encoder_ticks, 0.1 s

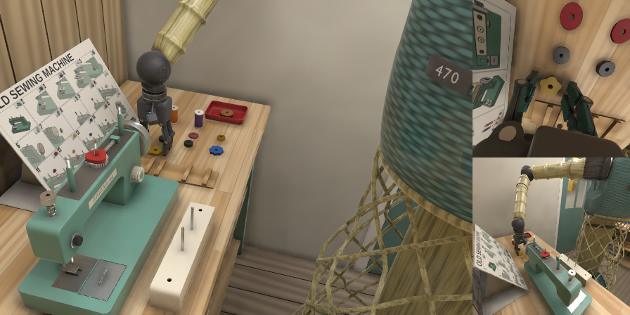R joints 89 99 44 109 70 46 -32, 344 -682 27, 0 0 -100, -77 64 -1, 55. Torso joints 845. Base. Camera 634 264 694, -41 -70 -58, -89 45 9
3059,3175,2546,3285,2843,2567,1682,55,845,0,0,2048

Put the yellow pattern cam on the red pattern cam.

3057,3165,2538,3276,2847,2555,1683,55,845,0,0,2048
